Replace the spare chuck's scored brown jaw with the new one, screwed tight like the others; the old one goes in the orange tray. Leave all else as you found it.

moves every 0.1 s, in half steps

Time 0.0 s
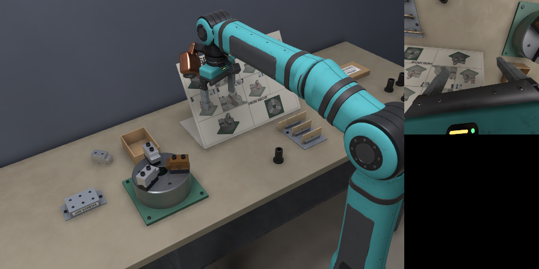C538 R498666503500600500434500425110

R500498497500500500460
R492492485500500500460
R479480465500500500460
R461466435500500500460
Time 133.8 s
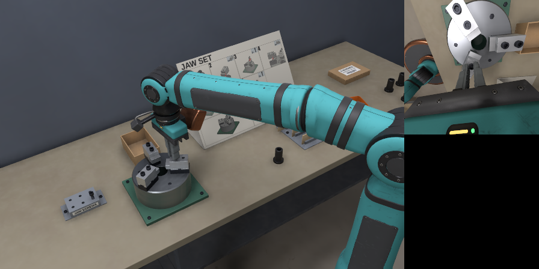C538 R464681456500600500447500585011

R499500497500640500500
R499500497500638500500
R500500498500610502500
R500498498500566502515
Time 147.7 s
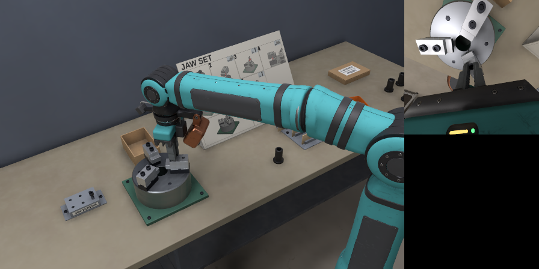C538 R464681456500600500531500595011

hold
hold
R502498499500498500500
R502498499500470500500
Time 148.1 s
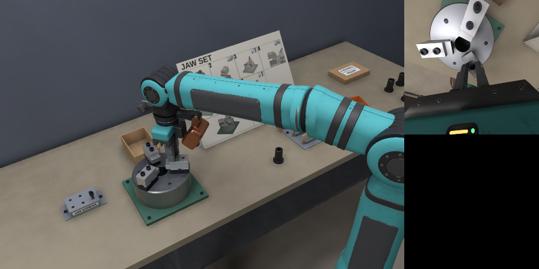C538 R464681456500600500534500594019

R502498499500428500500
R502498499500388500500
R502498500500368500500
R502498498500362500500
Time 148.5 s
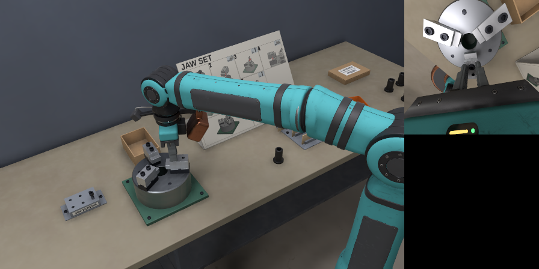C538 R464681456500600500482500598019

R502498498500362500500
R503498499500362500500
R501498498500360500500
R501498499500360500500
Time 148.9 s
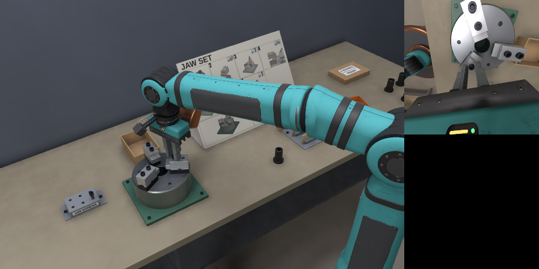C538 R464681456500600500416500555019

R502498499500360500500
R502496499500362500500
R502496500500362500500
R502498498500362500500
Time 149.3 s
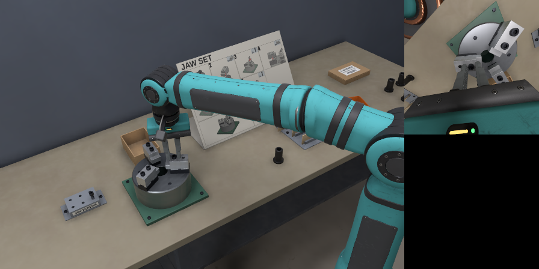C538 R464681456500600500403500477019

R502498499500360500500
R503498499499360502500
R503498500499360502500
R502498499500360500500
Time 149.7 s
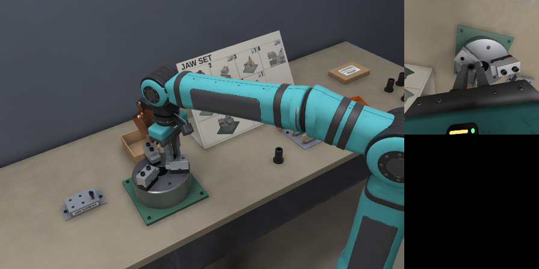C538 R464681456500600500450500413019

R502498499500362500500
R502498499500362500500
R502498500500362500500
R502498500500360500500
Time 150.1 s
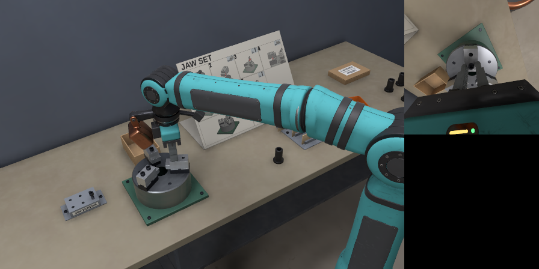C538 R464681456500600500529500404019

R502498499500360500500
R501498498498360499500
R501498498498362499500
R500498500500362500500
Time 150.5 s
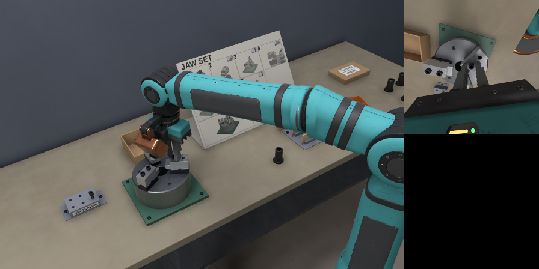C538 R464681456500600500590500456019

R502498499500362500500
R502496499500376500500
R502496500500416500500
R502498500500458500481
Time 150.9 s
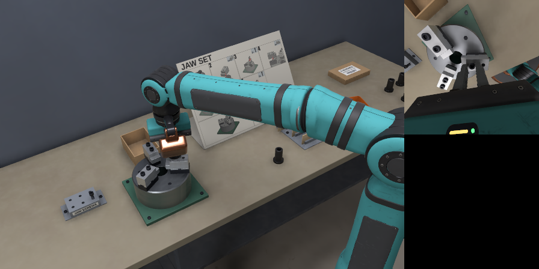C538 R464681456500600500597500525019

hold
hold
hold
hold
hold
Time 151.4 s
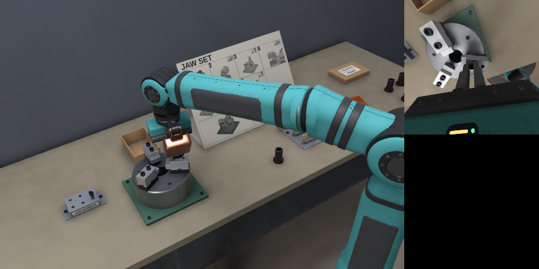C538 R464681456500600500595500531011

R501498498500546500500
R501498498500590500500
R501498498500626500500
R500498498500638502500
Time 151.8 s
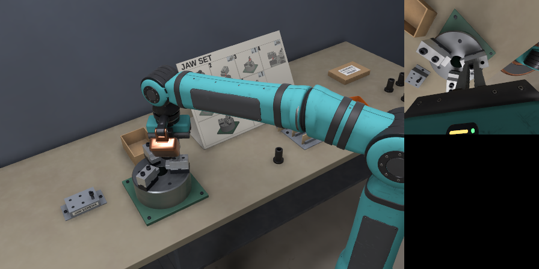C538 R464681456501600500598499483011

R500498498500640502500
R499498498501640502500
R501498497501640502500
R500498497501642502500
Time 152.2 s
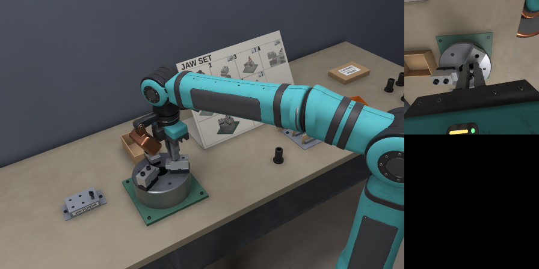C538 R464681456501600500555500417011

R500498497502642501500
R499498497501642503500
R501498498499642502500
R500498498500642502500
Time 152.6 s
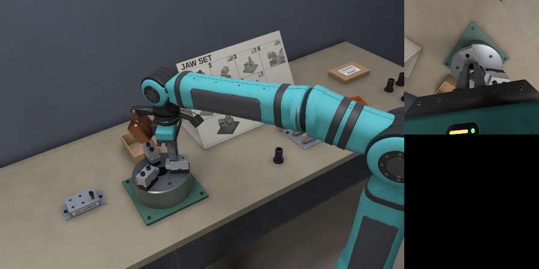C538 R464681456500600500477500403011

R500498498500642502500
R499498498500640500500
R501498497500640500500
R500498497500640500500
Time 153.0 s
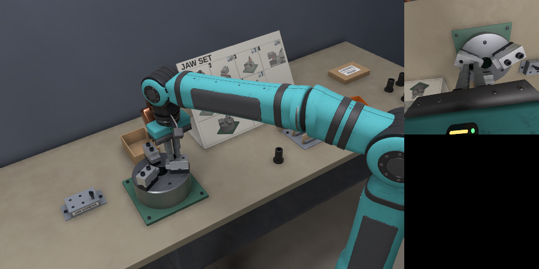C538 R464681456500600500413500450011

R500498497502642501500
R501498498502642501500
R500498498500642500500
R500498498500642500500
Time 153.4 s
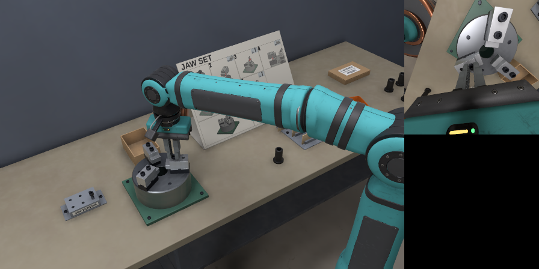C538 R464681456500600500404500529011

R500498498500642500500
R499498498500634500500
R502498499500596500500
R501498499500554500500
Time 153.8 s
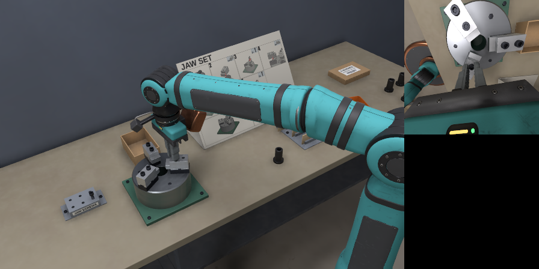C538 R464681456500600500444500583013

hold
hold
hold
hold
R503498499500500500514
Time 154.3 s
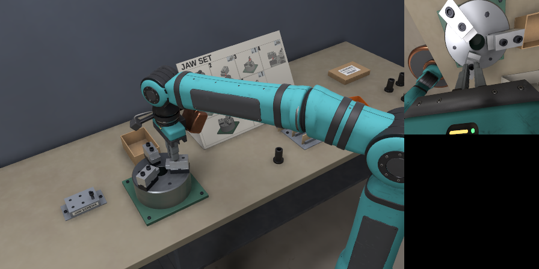C538 R464681456500600500448500586012

R503498499500500500504
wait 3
R501498498
hold
hold
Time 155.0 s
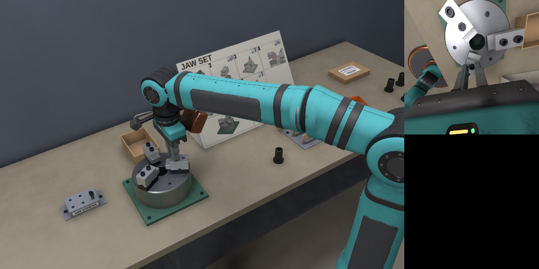C538 R464681456500600500448500586016

R498470499500482500500
R488446497500460500500
R456438491500422500500
R417452484500390500504
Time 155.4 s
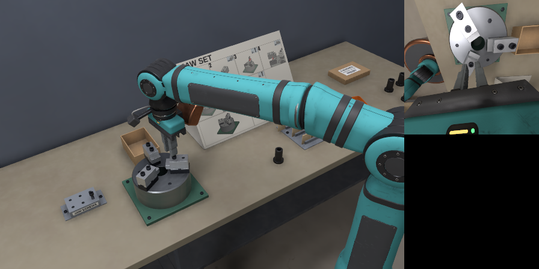C538 R461675455500600500432500574016

R383472479500368500500
R363486476500358500500
R355494473498356501500
R354502470498356500500
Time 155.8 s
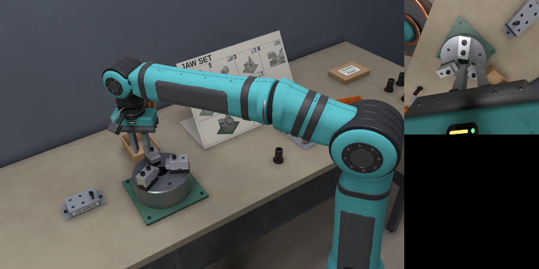C538 R440671452501600500400501503020

R359518473498356502500
R365536474500356502500
R374560476499356502500
R382578477499358502500
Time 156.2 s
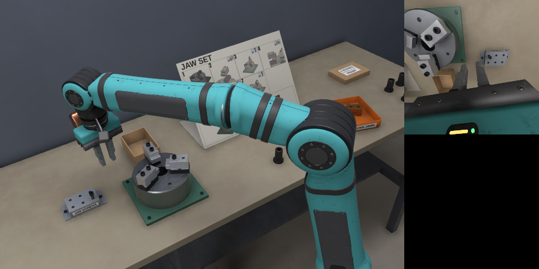C538 R417677448501600500431501427020

R400590482499376501500
R421592485499400503500
R454580492499438503500
R479560497500468502500
